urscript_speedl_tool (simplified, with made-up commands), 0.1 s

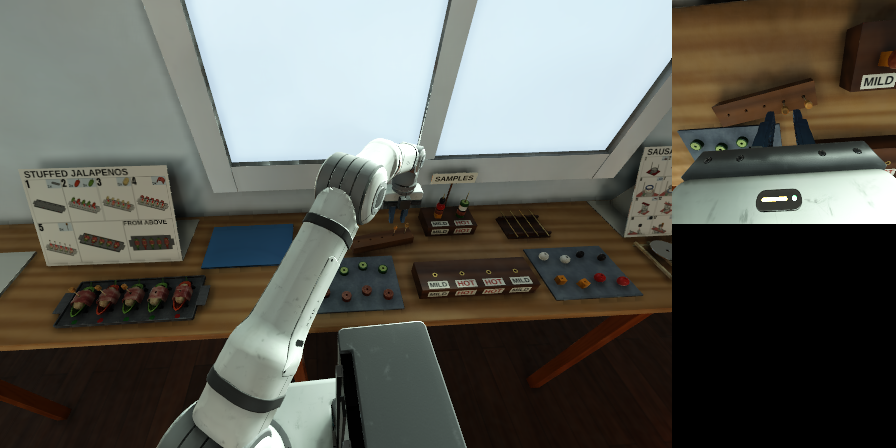R 193 647 674, 0 100 0, 100 0 7, 26. Base. Head -96 45. Camera 1573, 0 71 71, 100 0 0

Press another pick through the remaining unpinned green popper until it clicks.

speedl(in_tool([0.000, 0.000, 0.000, 0.00, 0.00, 0.00]), a=5)
rq_move(196)
set_base([0.000, 0.000, 0.00])
set_head([0.00, 0.00])
